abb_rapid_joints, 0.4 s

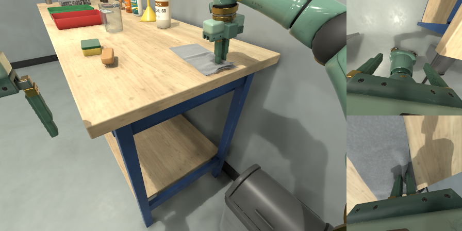R joints 132 55 -93 67 142 -140 74, 618 -480 916, -2 -13 -99, -18 -98 13, 10. L joints 139 21 -94 90 164 -122 112, 525 68 944, -13 0 -99, 0 -100 0, 110. Torso joints 100. Camera 258 -47 1135, 63 -42 -65, -56 -83 0
T_ROB_R: MoveAbsJ [132.2,55.5,-93.4,67.0,141.8,-139.6,73.7], vmax, fine, tool0;
T_ROB_R: g_MoveTo 10.2;
T_ROB_L: MoveAbsJ [139.5,21.1,-93.8,90.2,163.9,-121.8,112.5], vmax, fine, tool0;
T_ROB_L: g_MoveTo 110.0;
Set_torso [100.5];

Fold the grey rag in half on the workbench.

T_ROB_R: MoveAbsJ [132.8,54.5,-93.8,66.2,143.8,-140.2,74.2], vmax, fine, tool0;
T_ROB_R: g_MoveTo 2.9;
T_ROB_L: MoveAbsJ [139.4,21.1,-93.8,90.1,163.9,-121.8,112.4], vmax, fine, tool0;
